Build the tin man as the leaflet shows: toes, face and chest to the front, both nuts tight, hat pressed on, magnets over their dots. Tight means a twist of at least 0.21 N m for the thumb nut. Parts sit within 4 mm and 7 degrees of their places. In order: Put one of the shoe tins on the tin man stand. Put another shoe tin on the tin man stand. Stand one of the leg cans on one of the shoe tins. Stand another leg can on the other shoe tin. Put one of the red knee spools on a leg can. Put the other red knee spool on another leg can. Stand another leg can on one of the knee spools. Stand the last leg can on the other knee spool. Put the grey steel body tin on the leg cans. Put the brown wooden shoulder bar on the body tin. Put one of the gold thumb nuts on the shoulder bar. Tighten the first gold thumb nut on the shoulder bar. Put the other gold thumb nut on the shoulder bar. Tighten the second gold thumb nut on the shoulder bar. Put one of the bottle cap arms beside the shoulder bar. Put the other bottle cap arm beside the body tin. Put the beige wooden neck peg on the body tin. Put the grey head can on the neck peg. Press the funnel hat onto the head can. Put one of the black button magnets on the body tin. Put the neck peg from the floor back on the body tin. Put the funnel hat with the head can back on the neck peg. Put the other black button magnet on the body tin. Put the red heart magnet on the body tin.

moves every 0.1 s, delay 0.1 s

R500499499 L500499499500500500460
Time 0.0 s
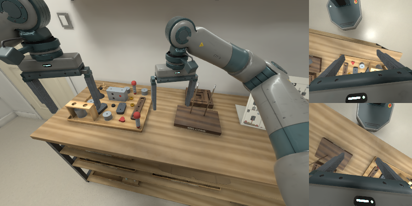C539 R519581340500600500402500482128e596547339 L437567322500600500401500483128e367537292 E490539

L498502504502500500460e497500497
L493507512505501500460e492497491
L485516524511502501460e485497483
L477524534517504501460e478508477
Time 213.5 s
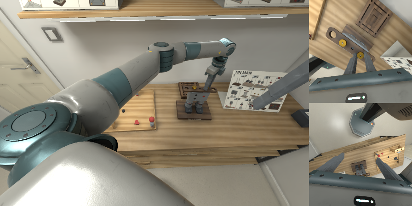C551 R575555282482598509408480534128e649522231 L586636390500600499586500552027e507562358 E536551

L498498499501575500500
L498498499501575500500
L498498499500575500500
L499498499500574500500
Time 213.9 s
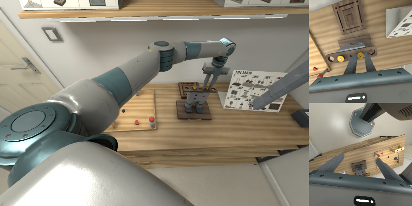C551 R575555282482598509408480534128e650522231 L586636390500600500596500472027e507561358 E536551

L499498499500574500500
L499498499500575500500
L499498499500575500500
L499498499500575500500
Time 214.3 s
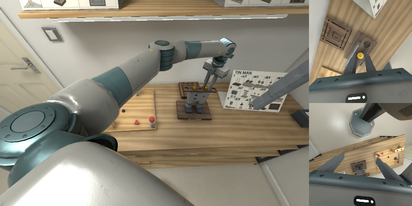C551 R575555282482598509408480534128e650522231 L586636390499600500544500410027e507561358 E536551

L499498499500575500500
L499498498500575500500
L499498498500575500500
L499498498500574500500
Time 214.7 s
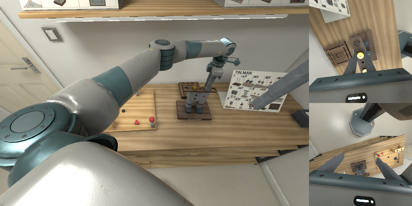C551 R575555282482598509408480534128e650522231 L587636390499600500463500407027e507560358 E536551

L499498498500574499500
L499498498500574499500
L499498498500575500500
L499498497500575500500
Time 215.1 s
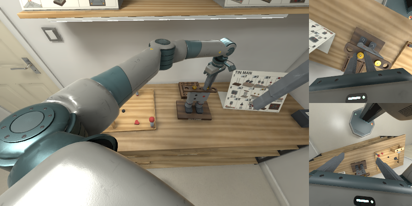C551 R575555282482598509408480534128e650522231 L587636390500600500407500463027e507560358 E536551

L499498497500575500500
L498498497500575500500
L498499498500575500500
L498498498500567500500
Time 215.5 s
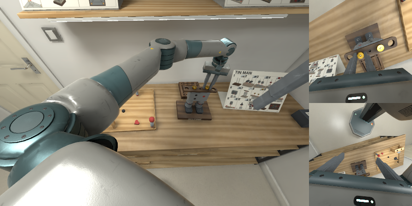C551 R575555282482598509408480534128e649521231 L587636390500600501410500544027e507559358 E536551

L498497498500528500500
L498496498500483500514
L498495498500448500510
L498496498500431499500
